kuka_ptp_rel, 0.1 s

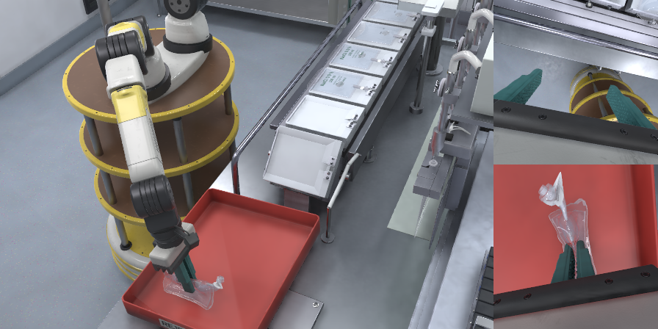R joints 50 55 0 59 4 51 -53, 574 -680 38, 21 0 -98, 0 -100 0, 6. L joints 10 2 -11 109 -9 66 -18, 448 342 308, 0 0 -100, 0 -100 0, 110. Camera 1103 -1305 1071, -38 66 -65, 89 46 -6

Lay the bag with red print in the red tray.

R: PTP_REL {A1 -0.03, A2 -0.15, A3 -0.01, A4 -0.02, A5 -0.03, A6 0.17, A7 0.01}
R: GRIP(46.4)
